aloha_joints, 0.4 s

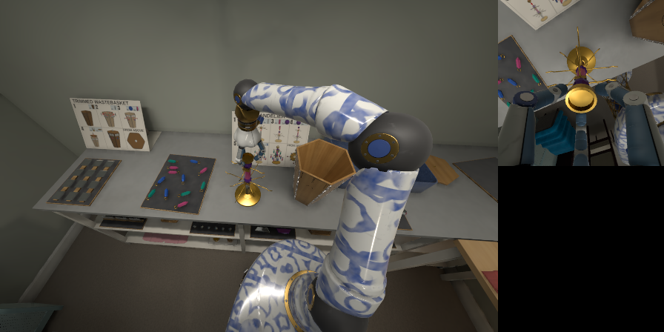R joints -5 31 56 88 -26 74 -166, 404 326 1123, -1 1 -100, -66 -75 0, 49, tips 0 -32 147, 29 16 147, -28 17 146. Torso joints 590. Base. Head 20 52. Camera 11 177 1607, 58 21 -79, 34 -94 0
[-0.079, 0.539, 0.969, 1.542, -0.445, 1.299, -2.894, 0.35, 0.000, -0.032, 0.147, 0.029, 0.016, 0.147, -0.028, 0.017, 0.146, 0.590, 0.000, 0.000, 0.000, 0.348, 0.908]

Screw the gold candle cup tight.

[-0.079, 0.540, 0.970, 1.543, -0.445, 1.298, -2.898, 0.21, 0.000, -0.027, 0.147, 0.024, 0.014, 0.146, -0.023, 0.013, 0.146, 0.590, 0.000, 0.000, 0.000, 0.347, 0.908]
